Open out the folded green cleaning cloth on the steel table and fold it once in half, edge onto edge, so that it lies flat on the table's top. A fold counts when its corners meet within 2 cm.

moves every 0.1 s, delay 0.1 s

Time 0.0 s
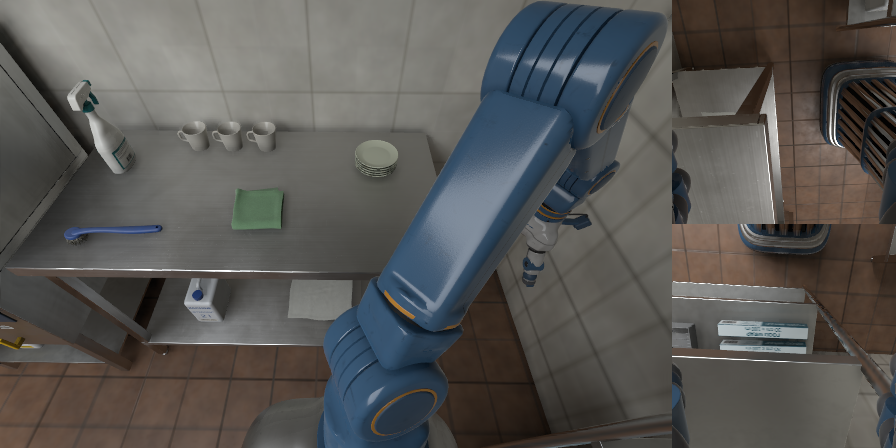C552 R595633227500600499503501600115t500428616i515570617m485570617e549529193 L592641340499600500499500400115t500572616i515429617m485429617e542535310

hold
L497500504
L493499510500499500500
L488499517500497500500
L483499524501496500500
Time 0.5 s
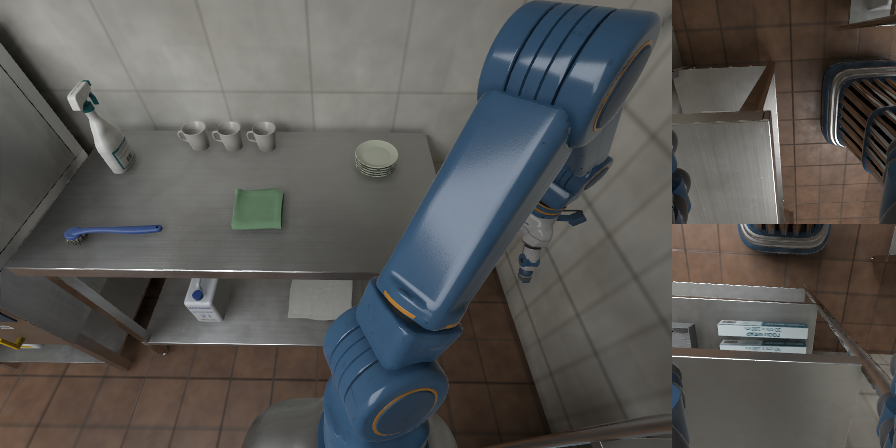C552 R595633227500600499503501600115t500428616i515570617m485570617e549529193 L589641344499600500501500400115t500572616i515429617m485429617e541535312

L477499530501495500500
L473500535501494500500
L470500537501494499500
L469500536501494499500
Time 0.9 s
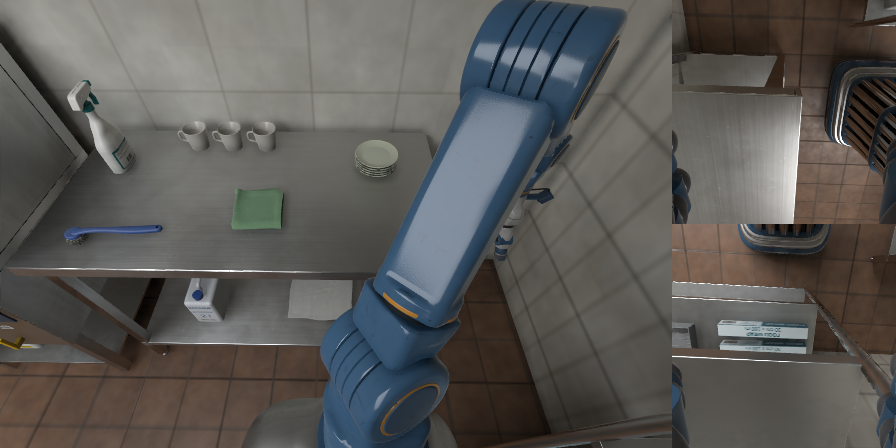C552 R595633227500600499503501600115t500428616i515570617m485570617e549529193 L577641359499600501509501400115t500572616i515429617m485429617e537536315

L470500534501494500500
L471501533501494500500
L470501532501494500500
L468500531501494500500
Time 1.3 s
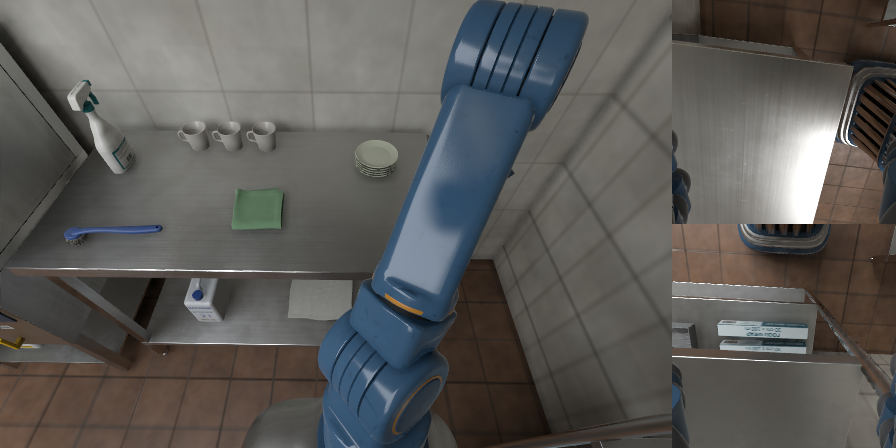C552 R595633227500600499503501600115t500428616i515570617m485570617e549529193 L564641374499600502519502402115t500572616i515429617m485429617e534538320

L467499529501494500500
L467498527501494500500
L467498525501494500500
L467498522502494500500
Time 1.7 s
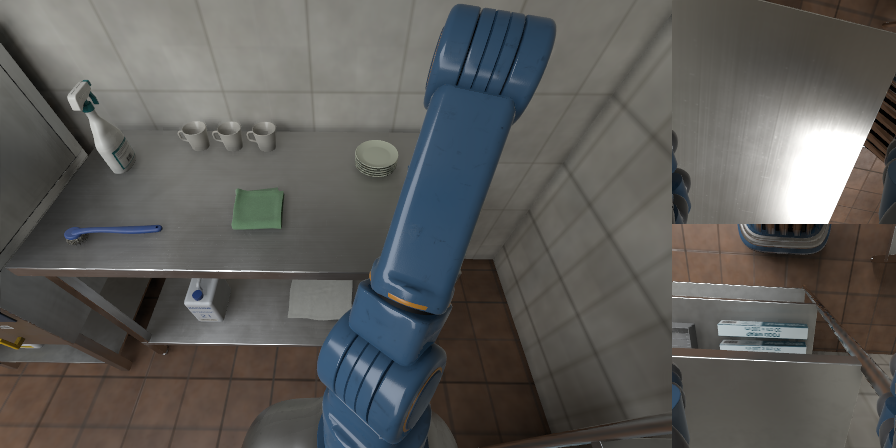C552 R595633227500600499503501600115t500428616i515570617m485570617e549529193 L549641387499600503528503404115t500572616i515429617m485429617e531541325

L467500519502494499500
L466502518501493499500
L465503517501493500500
L465503517502493500500
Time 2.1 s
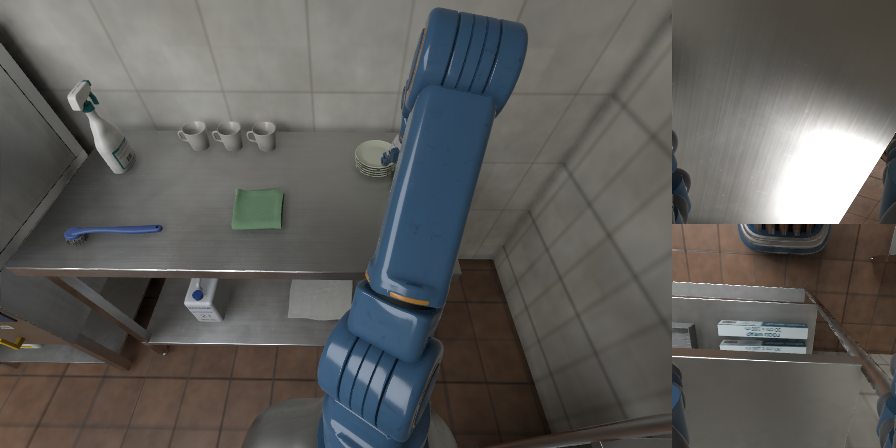C552 R595633227500600499503501600115t500428616i515570617m485570617e549529193 L534642395500600505538505407115t500572616i515429617m485429617e527543329

L463504516503493499500
L462506516503493499500
L461507516502493499500
L461509514502493499500
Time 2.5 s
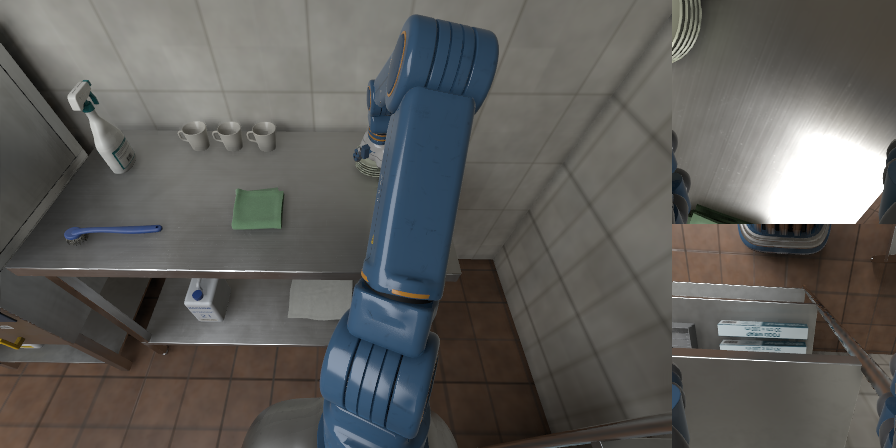C552 R595633227500600499503501600115t500428616i515570617m485570617e549529193 L518644402500600509548507412115t500572616i515429617m485429617e522546333

L461511513502493499500
L461512513502493499500
L459512512502493499500
L458512510502493500500
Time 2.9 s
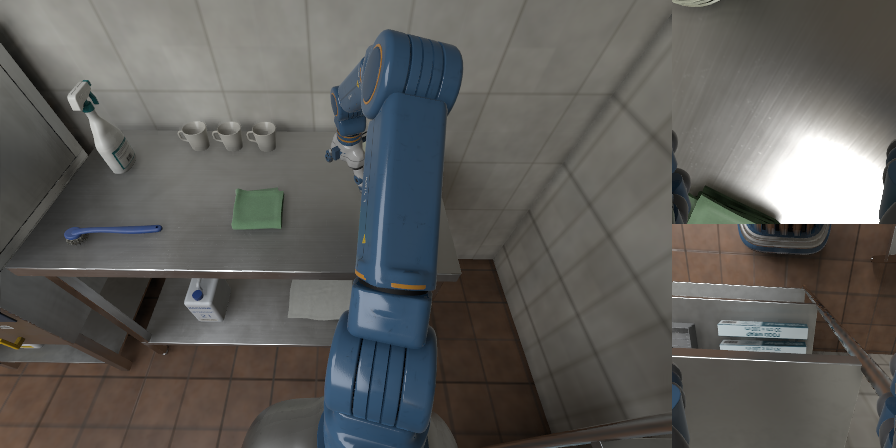C552 R595633227500600499503501600115t500428616i515570617m485570617e549529193 L500649408501599511557509418115t500572616i515429617m485429617e515552339

L457512509503492500500
L456513507503492499500
L459513506502494499500
L464513505502494499500
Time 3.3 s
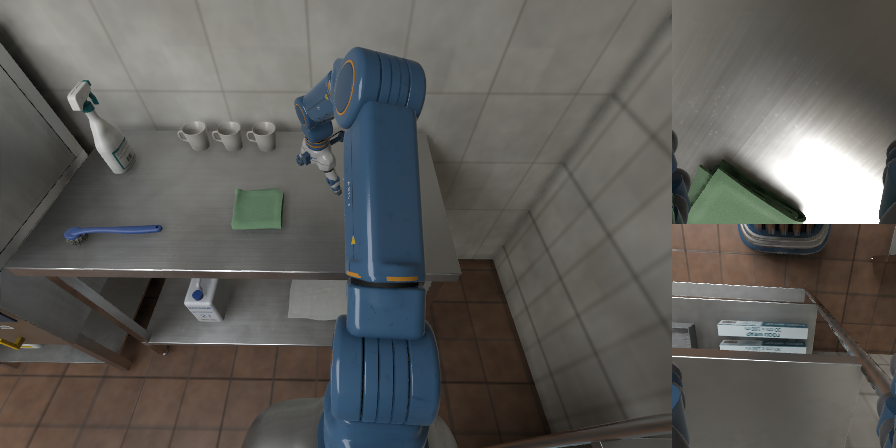C552 R595633227500600499503501600115t500428616i515570617m485570617e549529193 L481655411500599515566511425115t500572616i515429617m485429617e507559344

L471511503502495500500
L479508501501497500500
L488504501
L496501500500499500500
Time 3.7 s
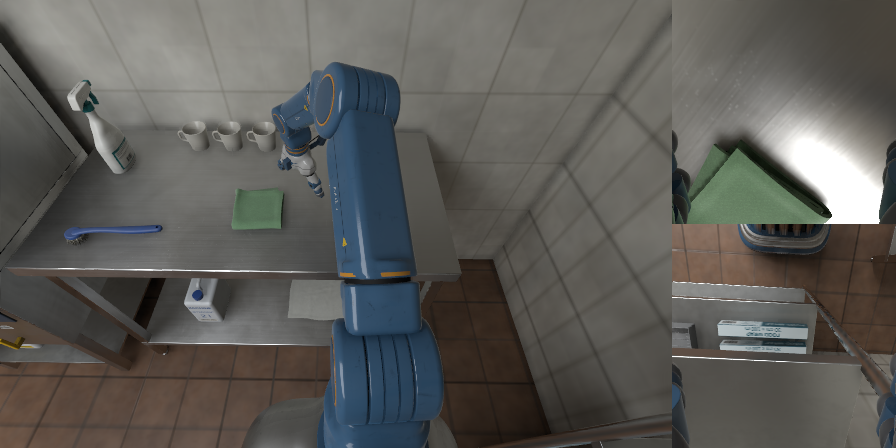C552 R595633227500600499503501600115t500428616i515570617m485570617e549529193 L471659412500599516570511429115t500572616i515429617m485429617e502564346

hold
hold
Li500501500m500501500
L497500500501498500500t500495500i500506500m500506500
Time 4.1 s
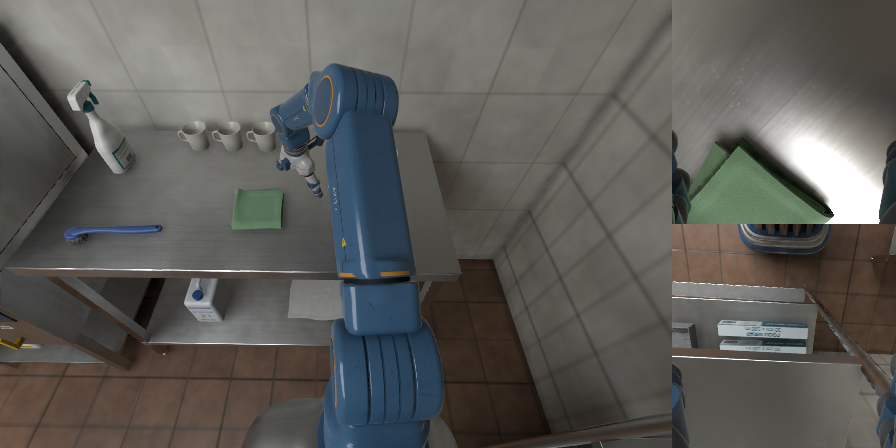C552 R595633227500600499503501600115t500428616i515570617m485570617e549529193 L471659412500599516570511430115t500572616i515430617m485430617e502564346

L493500499501496500500t500488500i500512500m500512500
L488500499500494500500t500488500i500511500m500511500
L485500499501492500500t500489499i500511499m500511499
L482500498501489499500t500490499i500511499m500511499
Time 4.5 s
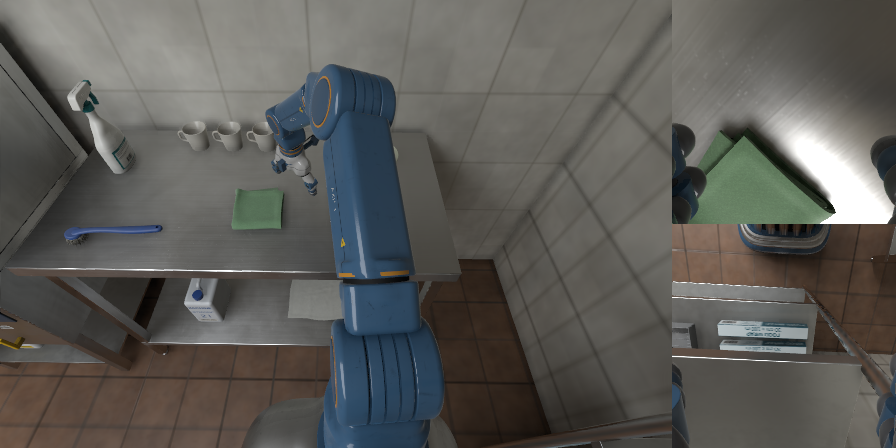C552 R595633227500600499503501600115t500428616i515570617m485570617e549529193 L466659412498598517576512436095t500560616i515442618m485442618e501564346

L479499497501488499500t500489500i500511500m500511500
L476499498501488500500t500488500i500512500m500512500
L476499499502488500500t500488500i500512500m500512500
L475500499502488500500t500488500i500512500m500512500
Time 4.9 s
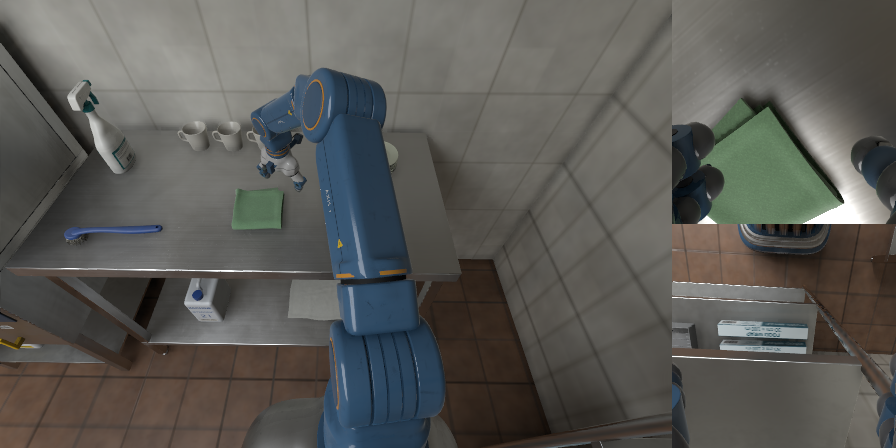C552 R595633227500600499503501600115t500428616i515570617m485570617e549529193 L456659411496598519587513452070t500547616i515455617m485455617e497566346

L475500499501488500500t500488500i500512500m500512500
L475500499501488499500t500496500i500503500m500503500
L473499499502488499500t500493499i500506499m500506499
L473499499501488500500t500498500i500502500m500502500
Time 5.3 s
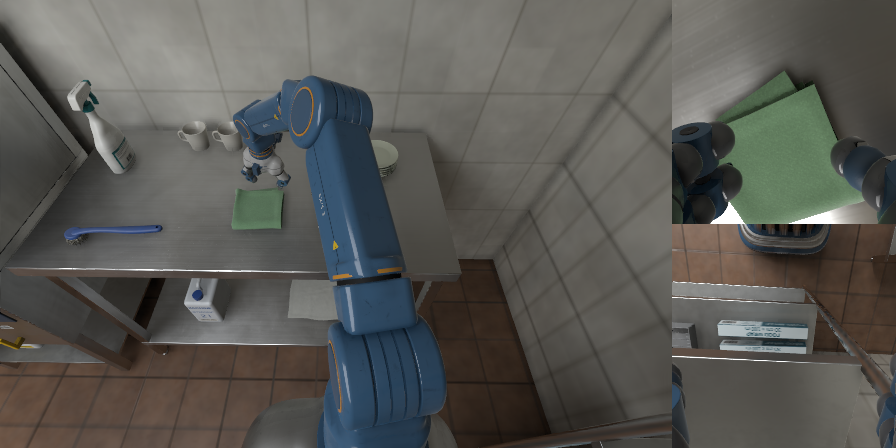C552 R595633227500600499503501600115t500428616i515570617m485570617e549529193 L445659411493598520594512470053t500538616i515463617m485463617e492570347

L473499499501488500500t500496499i500503499m500503499
L474503500502488500500t500487496i500510497m500510497
L473506500502488500500t500498500i500501500m500501500
L474510499502489499500t500492498i500507499m500507499
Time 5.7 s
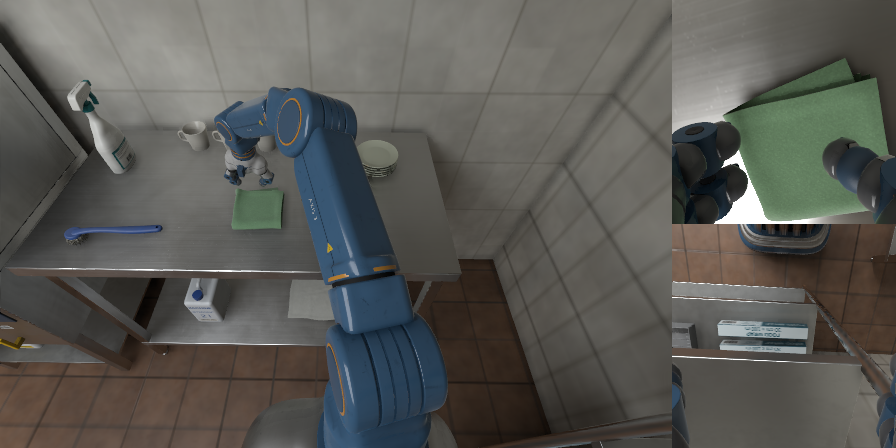C552 R595633227500600499503501600115t500428616i515570617m485570617e549529193 L433660411490597520598513488039t500530614i515469616m485469616e487575347

L477512500502490499500t500504502i500499502m500499502
L482511501501493500500i500499501m500499501
L488508501501496500500
L494504501501498500500
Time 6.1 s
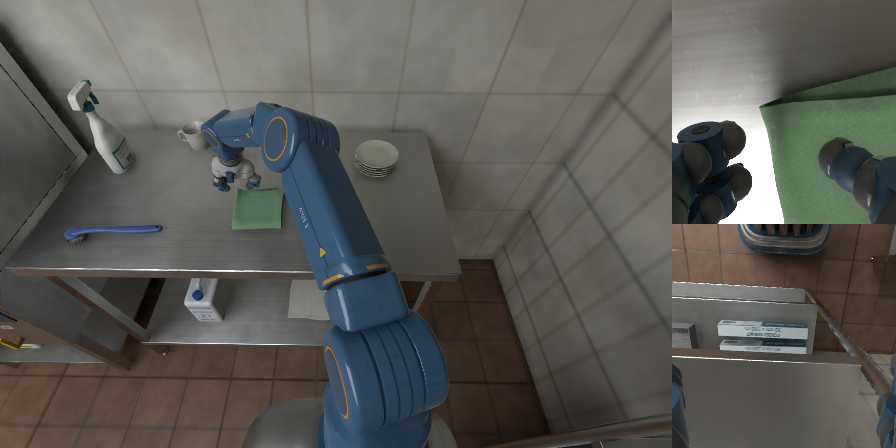C552 R595633227500600499503501600115t500428616i515570617m485570617e549529193 L425665411489597520599512499042t500533616i515469617m485469617e481582347

L499501501500499500500t500501500
L500499500
hold
hold
hold
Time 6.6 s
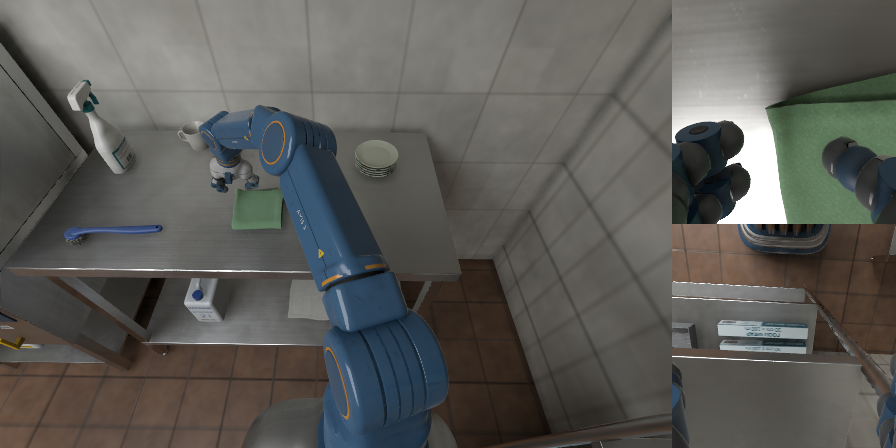C552 R595633227500600499503501600115t500428616i515570617m485570617e549529193 L424665411488597520599512500043t500534616i515468617m485468617e481583348

L498505500
L496510501
L496512501
L497511501
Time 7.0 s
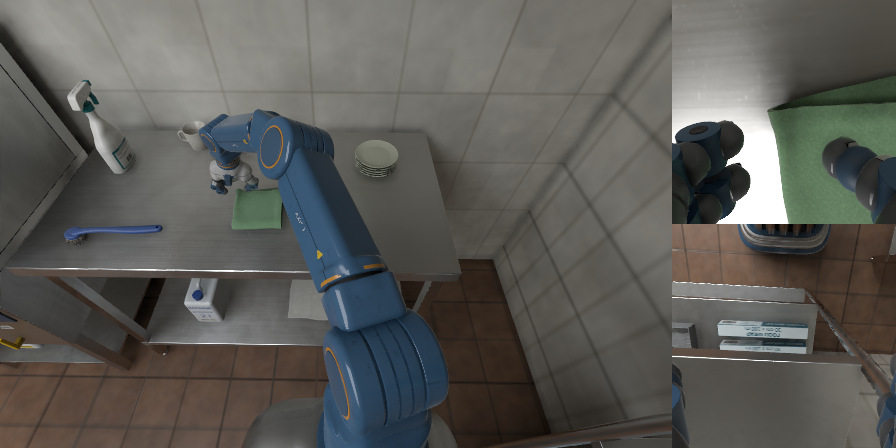C552 R595633227500600499503501600115t500428616i515570617m485570617e549529193 L423668411489597520599512500043t500534616i515468617m485468617e479586348

L498511501
L499512500
L500511501
L500510501
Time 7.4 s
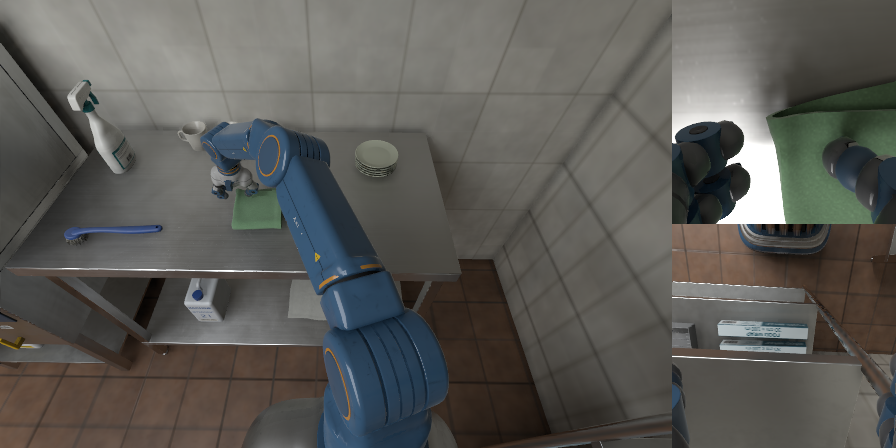C552 R595633227500600499503501600115t500428616i515570617m485570617e549529193 L423673412488597520599512500043t500534616i515468617m485468617e478591348

L500507500
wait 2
Lt500497500i500502500m500502500
Lt500495500i500505500m500505500
hold
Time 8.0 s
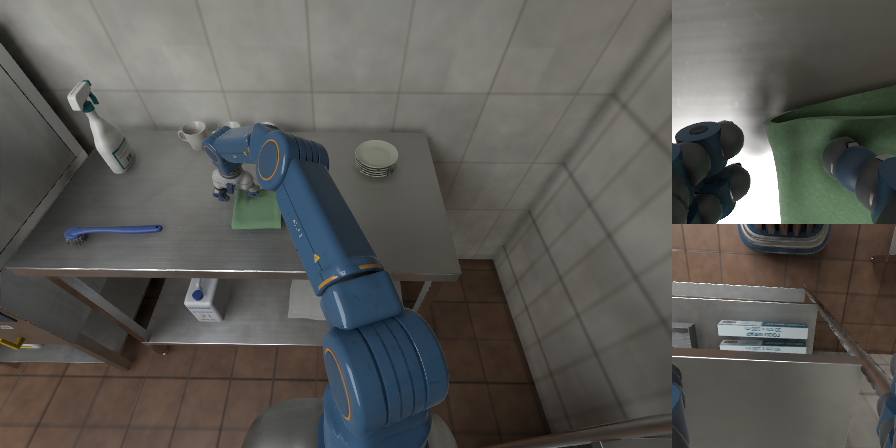C552 R595633227500600499503501600115t500428616i515570617m485570617e549529193 L423675412489597520599512500040t500532616i515469617m485469617e478592348

Lt500495500i500505500m500505500
Lt500495500i500505500m500505500
Lt500495500i500505500m500505500
Lt500495500i500505500m500505500
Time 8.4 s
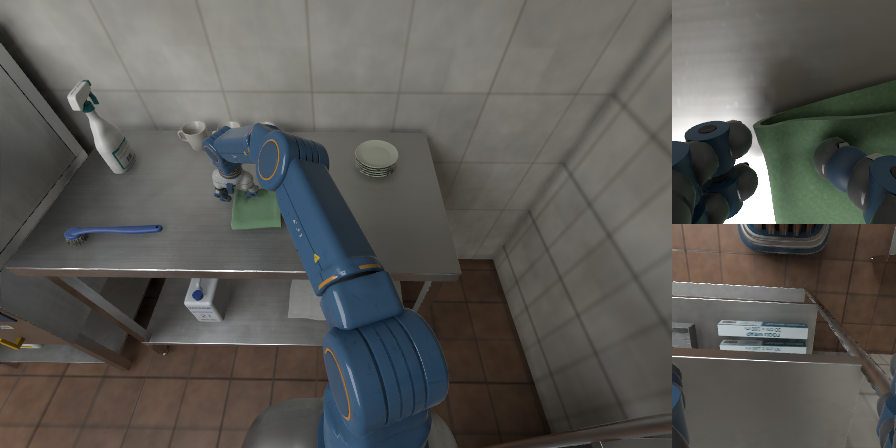C552 R595633227500600499503501600115t500428616i515570617m485570617e549529193 L423675412489597520599512500031t500527616i515474617m485474617e478592348

Lt500495500i500505500m500505500
Lt500495500i500505500m500505500
Lt500495500i500505500m500505500
Lt500495500i500505500m500505500
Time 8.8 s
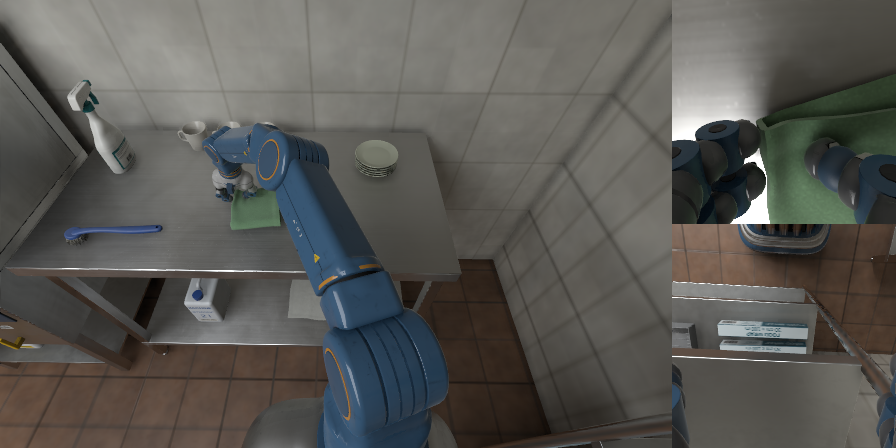C552 R595633227500600499503501600115t500428616i515570617m485570617e549529193 L423675412489597520599512500021t500522616i515479618m485479618e478592348

Lt500495500i500505500m500505500
Lt500495500i500506500m500506500
Lt500495500i500506500m500506500
Lt500495500i500507503m500507503
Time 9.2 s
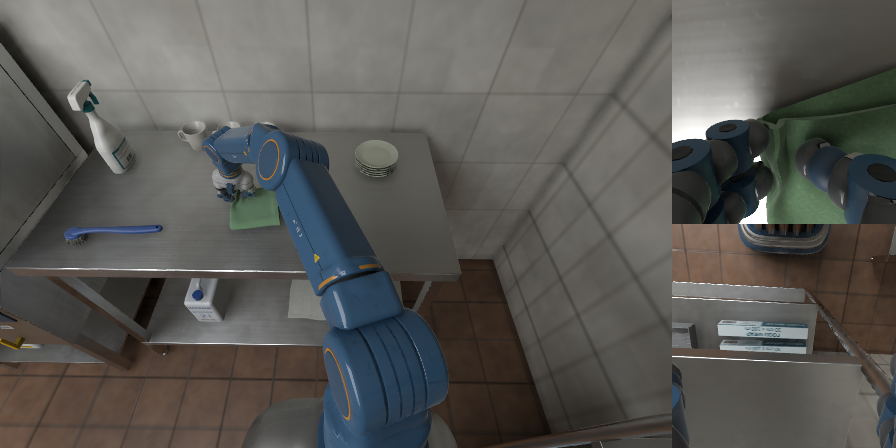C552 R595633227500600499503501600115t500428616i515570617m485570617e549529193 L423675412489597520599512500011t500517616i515484618m485484618e478592348

Lt500494500i500507502m500507502
Lt500494500i500508500m500508500
Lt500494499i500508497m500508497
Lt500493499
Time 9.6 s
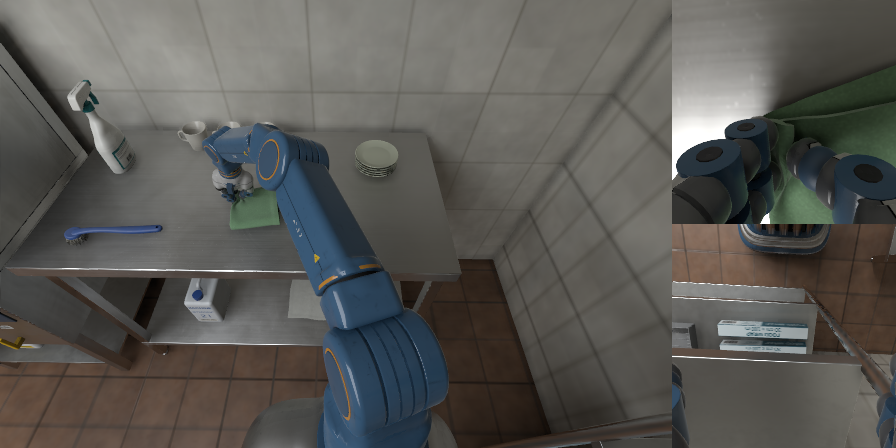C552 R595633227500600499503501600115t500428616i515570617m485570617e549529193 L423675412488597520599512500000t500512617i515490621m485489621e478592348

Lt500493499
Lt500498499
Lm500501500
L500499500
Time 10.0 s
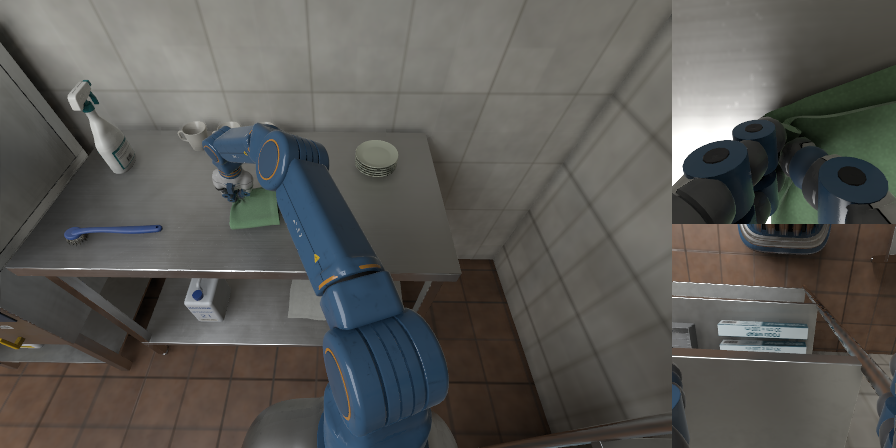C552 R595633227500600499503501600115t500428616i515570617m485570617e549529193 L423675412488597520599512500000t500509618i515492620m485490621e478592348

L500494499t500496498i500499500
L501489498t500487493i500506497m500509496
L502487497t500480485i500514491m500517490
L502487496t500476479i500520486m500522485
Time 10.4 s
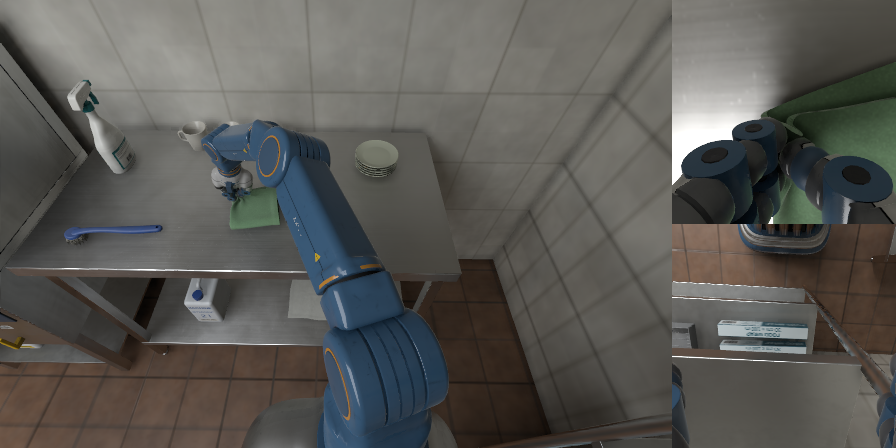C552 R595633227500600499503501600115t500428616i515570617m485570617e549529193 L423671411488597520599512500000t500505615i516494618m484491620e479588348

L502487496t500480481
L503487495t500484486
L503486495t500488489i497511492m504509493
L503486495t500489491i496508494
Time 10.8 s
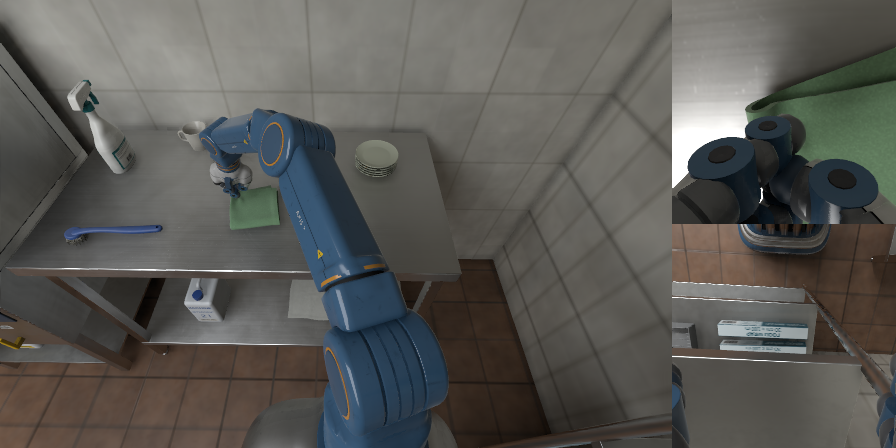C552 R595633227500600499503501600115t500428616i515570617m485570617e549529193 L424666409488597520599512500000t500495608i519503613m480505612e481581347

L503487494
L503489494t500513508i496491506m505489507
L503493497t500513507
L501498499
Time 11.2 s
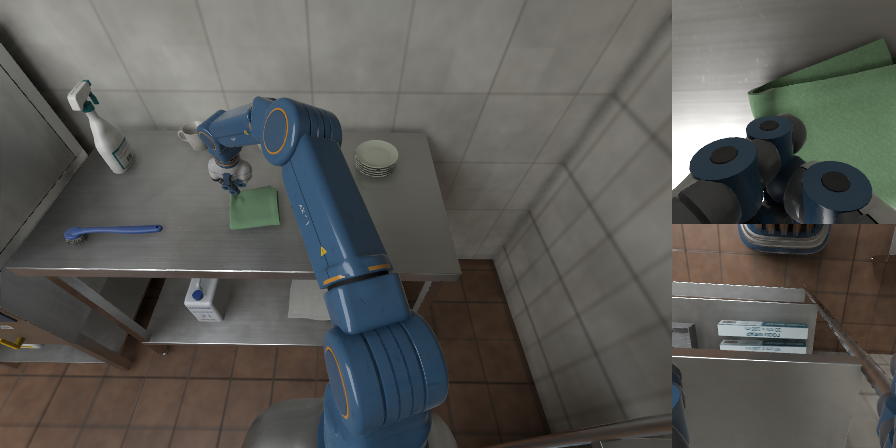C552 R595633227500600499503501600115t500428616i515570617m485570617e549529193 L426661406488597520599512500000t500497611i519500615m480503614e483576346

Lt500506503i496497502m504495503
Lt500498498i497504498m504503499
Lt500494495i497508495m503506496
Lt500504502i498498501m503496502
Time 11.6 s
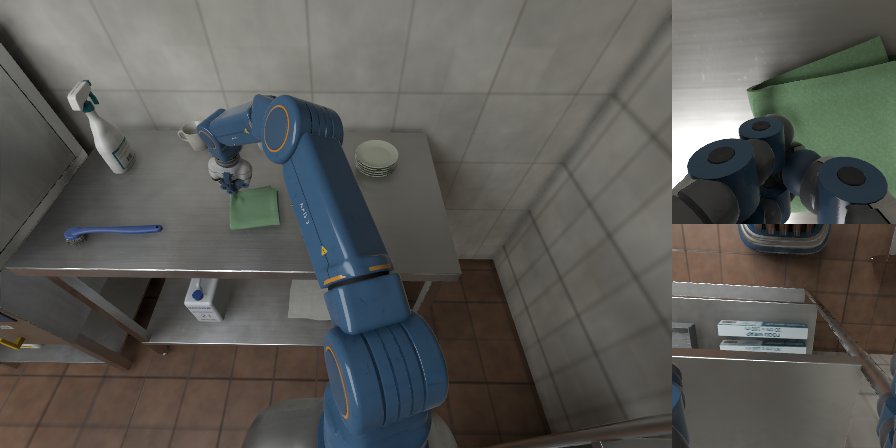C552 R595633227500600499503501600115t500428616i515570617m485570617e549529193 L426661406488597520599512500000t500503613i518498617m482499616e483576346

hold
Lt500492493i498509494m503508495
Li498510494m502509494
L502500500499500500500t500501499i498499500m502499500
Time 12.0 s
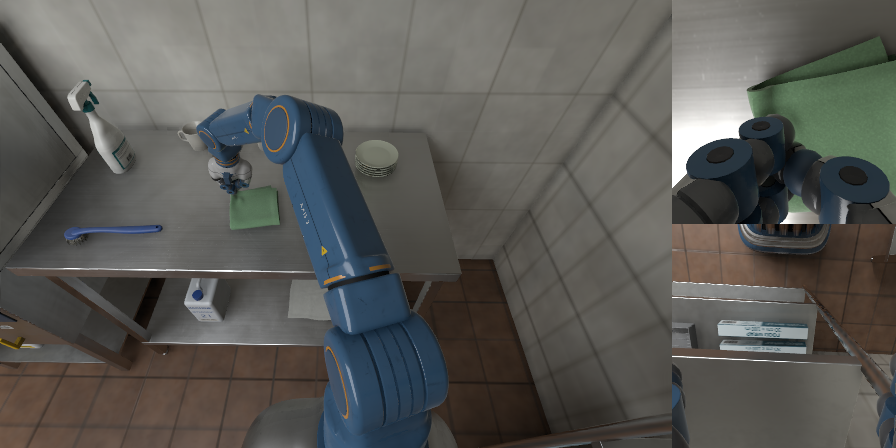C552 R595633227500600499503501600115t500428616i515570617m485570617e549529193 L426661406488597520599512500000t500503612i518498616m482499616e483576346

L504500499498499499500t500521504i498479504m502479504
L506500499497498498500t500537504i498465502m502464503
L508500498496497498500t500535503i498463500m502463501
L510502498495496498500
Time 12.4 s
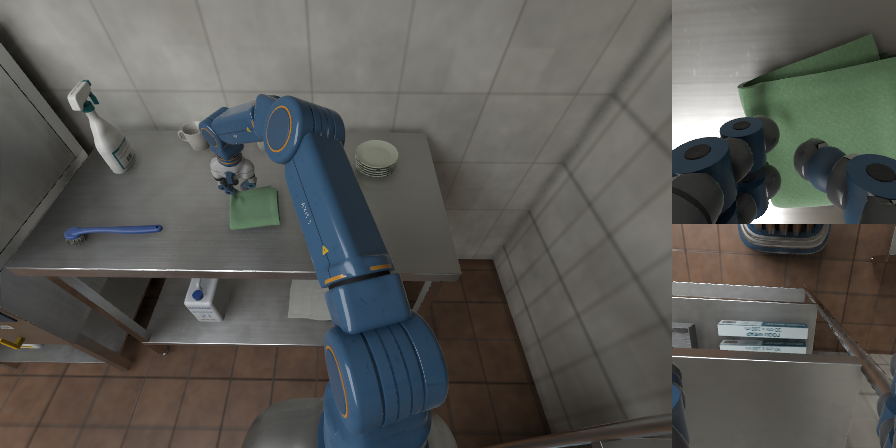C552 R595633227500600499503501600115t500428616i515570617m485570617e549529193 L428661406490598516600510503031t500530617i516477619m484475619e485577347

L511503498494496498500i499483498m501484498
L511504499494496497500t500506499
L510505499495496497500
L510507498495497497500
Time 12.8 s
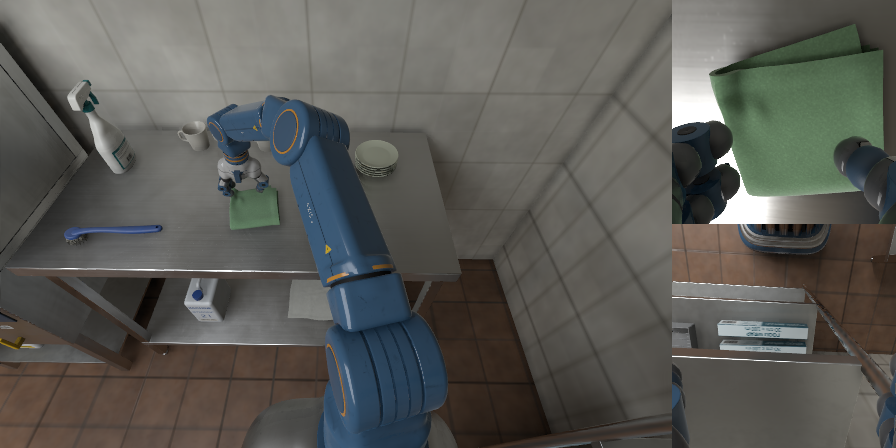C552 R595633227500600499503501600115t500428616i515570617m485570617e549529193 L433663405493600507599506508059t500542616i515461618m485460618e486580348

L511511497494497497500
L509514497495497497500
L505514498496497497500
L502514499
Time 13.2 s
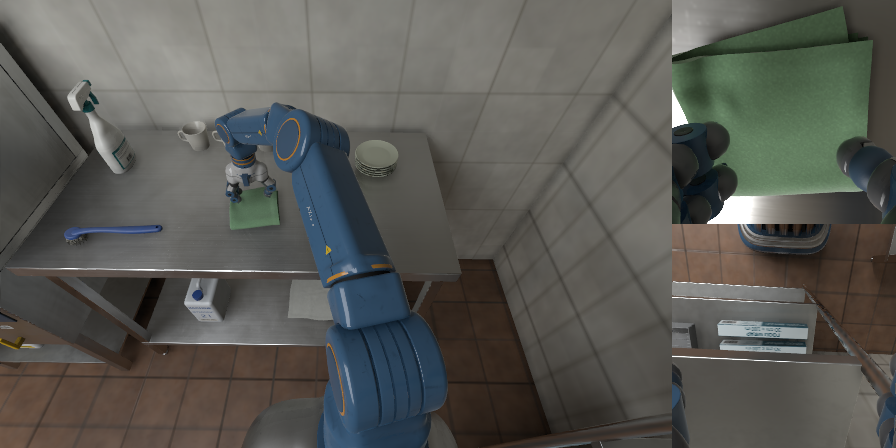C552 R595633227500600499503501600115t500428616i515570617m485570617e549529193 L437668404498600499599502513060t500542616i515460618m485460618e485586350

L501514499
L501511500
L500508500
L500504500
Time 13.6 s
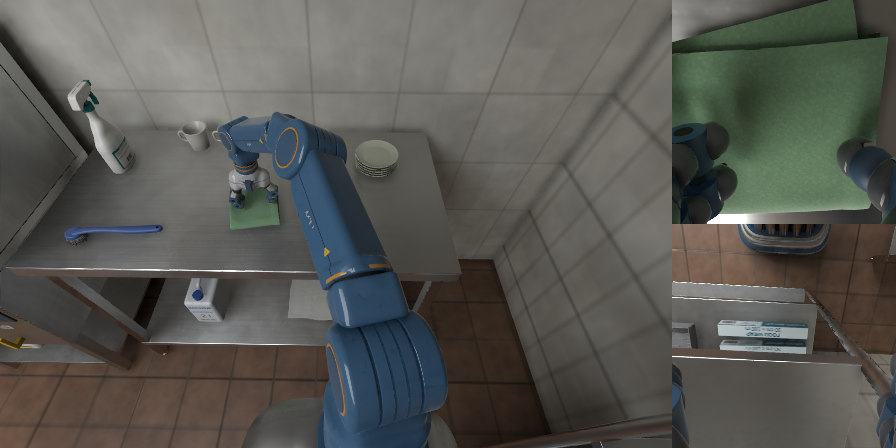C552 R595633227500600499503501600115t500428616i515570617m485570617e549529193 L437673404498600498599502513060t500542616i515460618m485460618e485589350

L500501500
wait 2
L500500500
L500501500
L500502500
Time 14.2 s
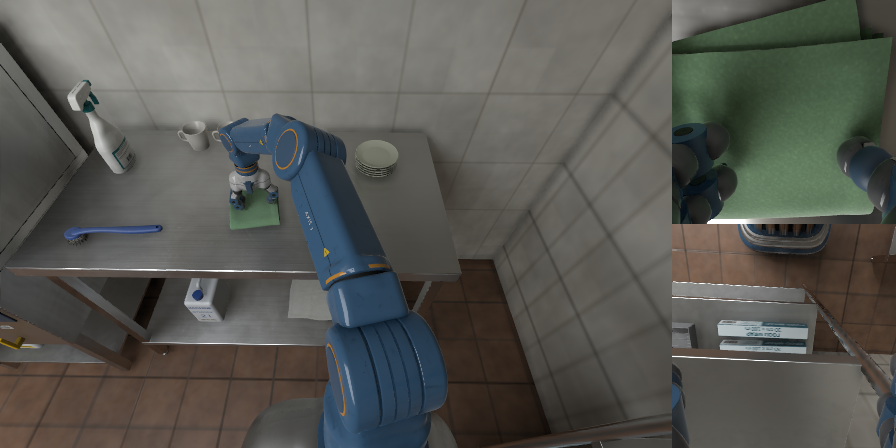C552 R595633227500600499503501600115t500428616i515570617m485570617e549529193 L437674404498600498599502513060t500542616i515460618m485460618e485589350

L500503500
L499503500
L499503500
L499503500
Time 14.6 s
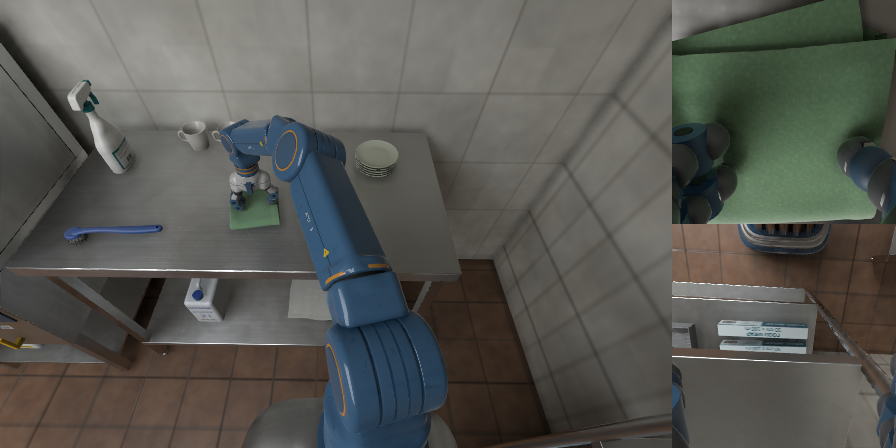C552 R595633227500600499503501600115t500428616i515570617m485570617e549529193 L437675404498600498599502513060t500542616i515460618m485460618e484590350

L500503500
L500503500
L500503500
L500504500
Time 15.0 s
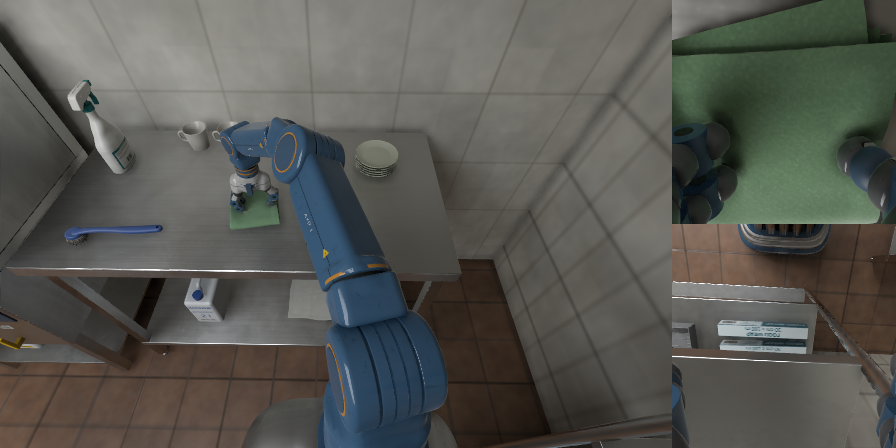C552 R595633227500600499504501600115t500428616i515570617m485570617e549529193 L437676404498600498599502513060t500542616i515460617m485460617e484591350

L500500500t500499500
hold
L500500500m500499500
hold
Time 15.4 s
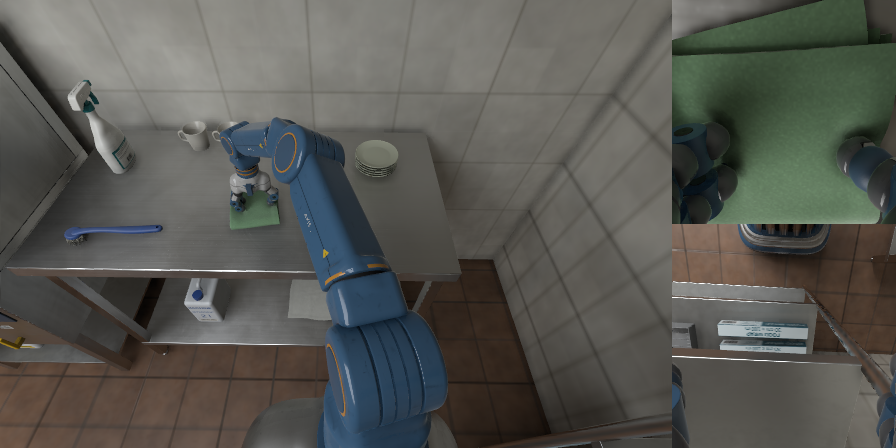C552 R595633227500600499503501600115t500428616i515570617m485570617e549529193 L437676404498600499599502513060t500542616i515460617m485460617e484591350

Li500499500
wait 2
L501500499500501500500
L502501499500503500500
L504501498500504500500t500500501
L507501497500505500500
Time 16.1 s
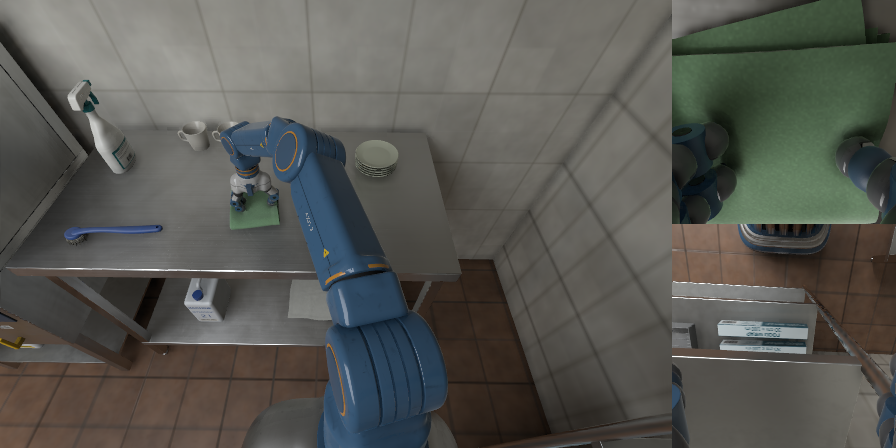C552 R595633227500600499504501600115t500428616i515570617m485570617e549529193 L438676404498600499599502510060t500541616i515459617m485459617e485590350

L509501496500507500500i501500500
L510500495500509500500t500501500
L511501494499510500500i501501500
L512501494500511500500i500501500
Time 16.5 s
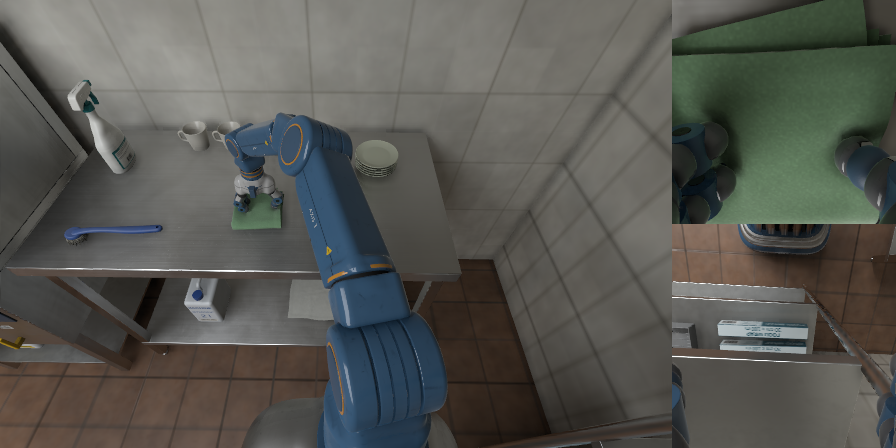C552 R595633227500600499503501600115t500428616i515570617m485570617e549529193 L442676402498600499600502498060t500541616i516459617m485459617e489585351

L513501494500511500500
L513500494500511500500t500502500m499501500
L512501494500511500500
L512501494499511500500
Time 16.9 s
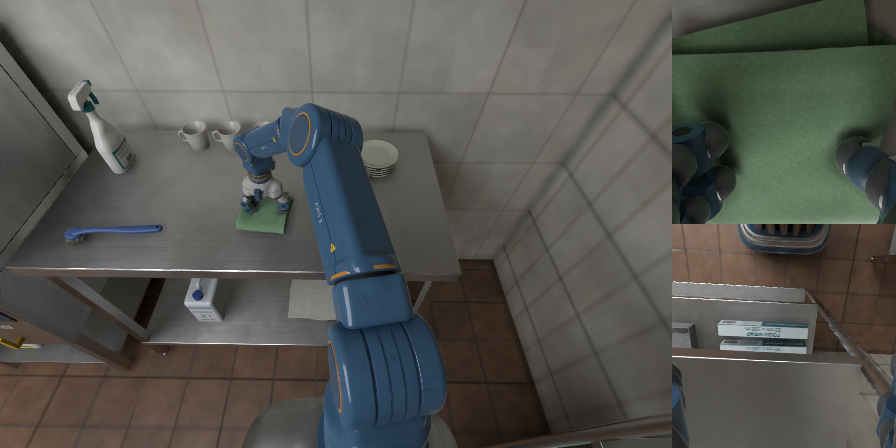C552 R595633227500600499504501600115t500428616i515570617m485570617e549529193 L447676399498600499598502481060t500542616i515459617m485459617e492580350

L513500494499511500500
L511501495500509500500
L506501497500505500500
hold
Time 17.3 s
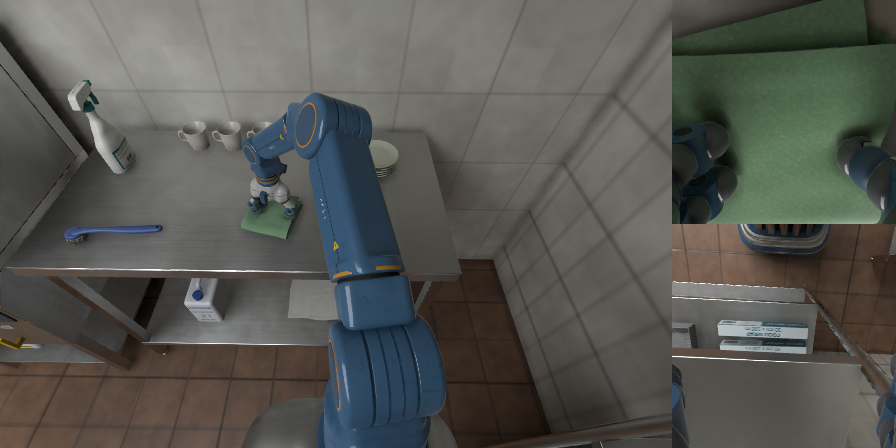C552 R595633227500600499504501600115t500428616i515570617m485570617e549529193 L452676397497600499594502467060t500542616i515459617m485460617e495576350

hold
hold
L501501499500501500500
L504501498500503500500
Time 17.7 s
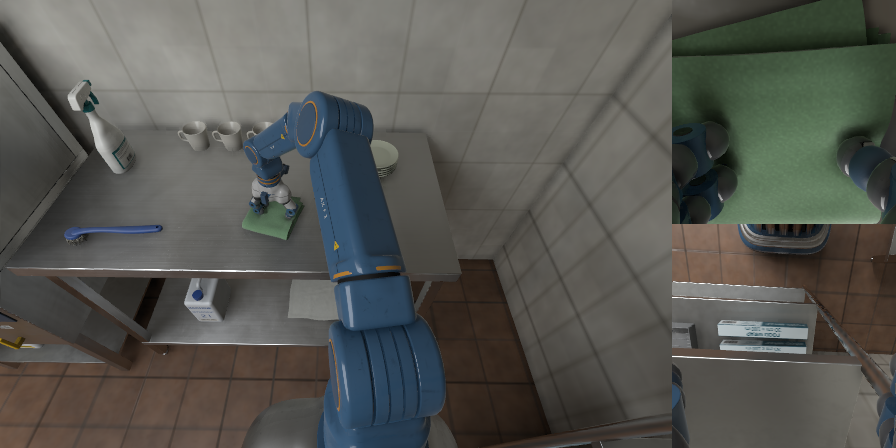C552 R595633227500600499503501600115t500428616i515570617m485570617e549529193 L452676397497600499594502466060t500542616i515459617m484460617e495576349

L507501497500506500500
L509500496500508500500m501500500
L511500495500510500500
L513501494500511499500
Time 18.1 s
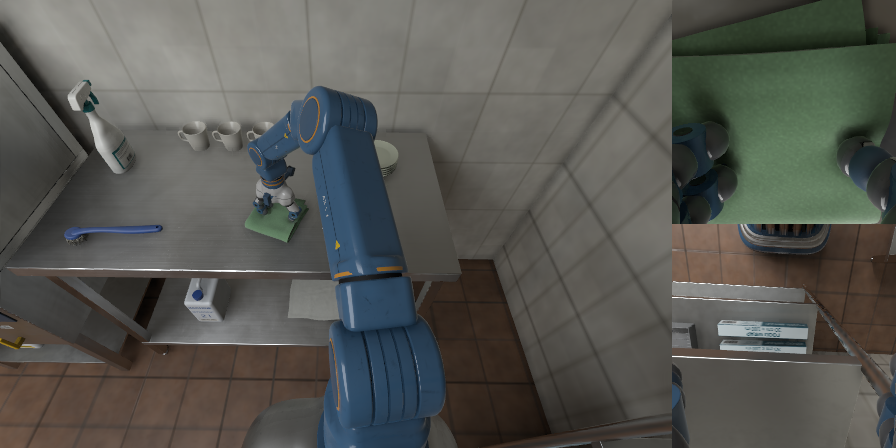C552 R595633227500600499504501600115t500428616i515570617m485570617e549529193 L456676395497600500589502454060t500542616i515459617m485460617e497573349

L514501493500512500500
L513501493500512500500
L514501493500512500500t500500499m500499500
L513501493500512500500
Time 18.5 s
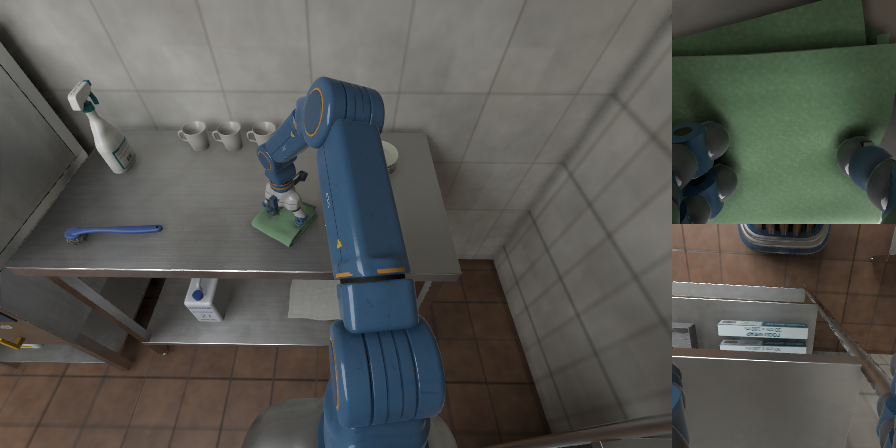C552 R595633227500600499504501600115t500428616i515570617m485570617e549529193 L463676392498600500579502439060t500542616i515459617m485460617e499568347

L513501494499512500500
L514501494499512500500t500501500
L514501493500512500500
L513500493500512500500
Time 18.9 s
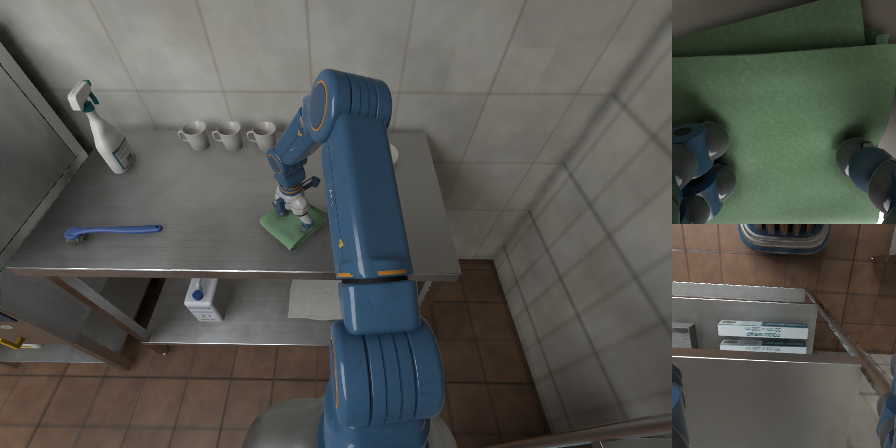C552 R595633227500600499504501600115t500428616i515570617m485570617e549529193 L469676389497600500566502425060t500542615i515459617m485459617e501565346

L513501493500512499500t500501501
L513501494500511499500
L513500494500511500500t500501501m499500500
L514501493500512500500
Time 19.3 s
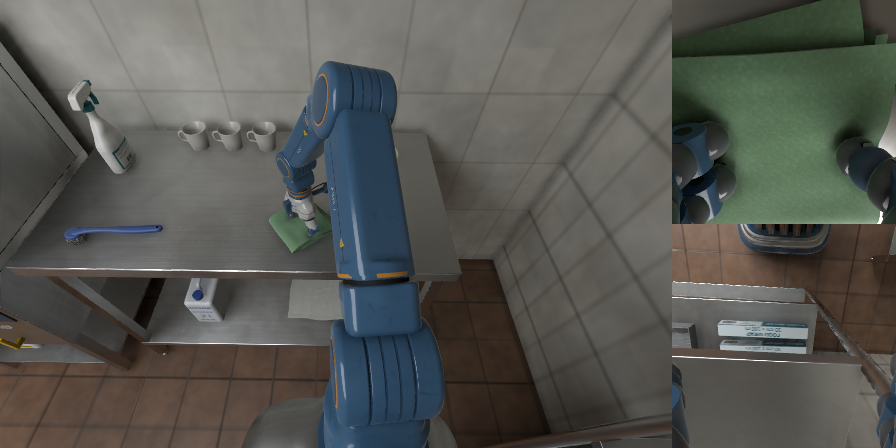C552 R595633227500600499504501600115t500428616i515570617m485570617e549529193 L475676386498600501552502414060t500542616i515459617m485459617e502561344

L514501493500512500500
L513501494500512500500
L513501494500512500500m500501500
L514501493500512500500
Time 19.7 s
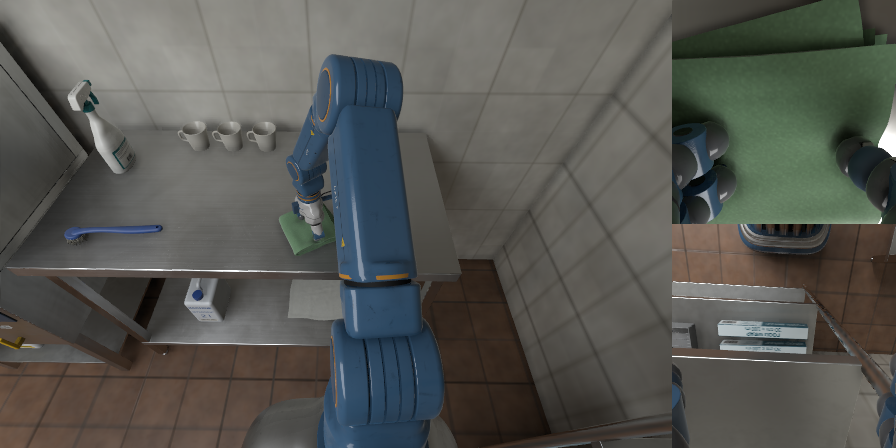C552 R595633227500600499504501600115t500428616i515570617m485570617e549529193 L481676383498600501535502406060t500542616i515459617m484459617e503559343

L514501493500512500500
L513501493499512500500m501500500
L513501494500512500500t500502500
L513501494500512500500
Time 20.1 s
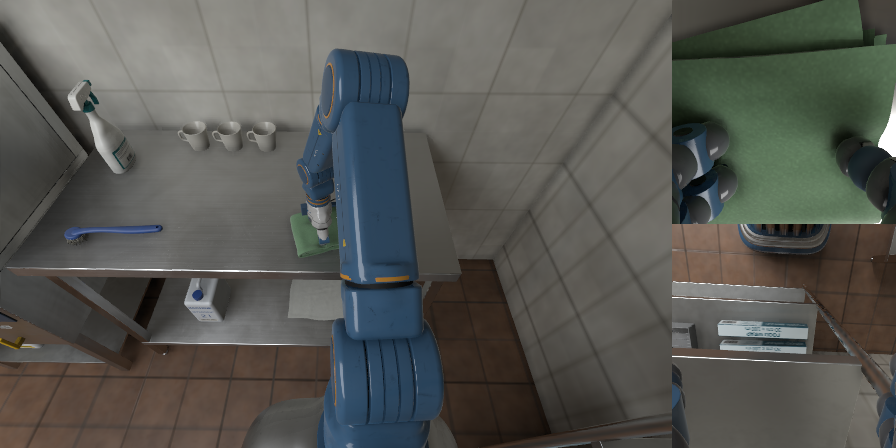C552 R595633227500600499504501600115t500428616i515570617m485570617e549529193 L487676380498600502516502401060t500542616i515460617m485460617e505556342

L512501494500511500500
L512501495500509500500t500501500
L509501496500507500500
L506501497500505500500i501500500
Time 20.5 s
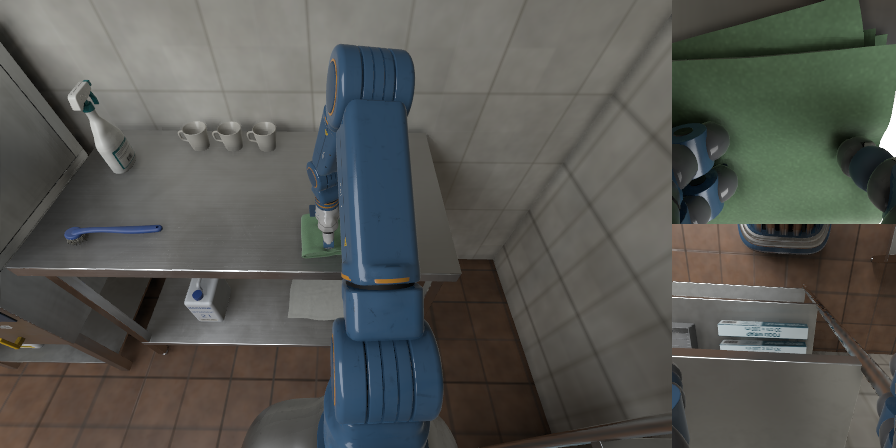C552 R595633227500600499504501600115t500428616i515570617m485570617e549529193 L492676377498600502501502400060t500542616i515460617m485460617e506555341

L503501498500503499500
Lm501499501
hold
hold
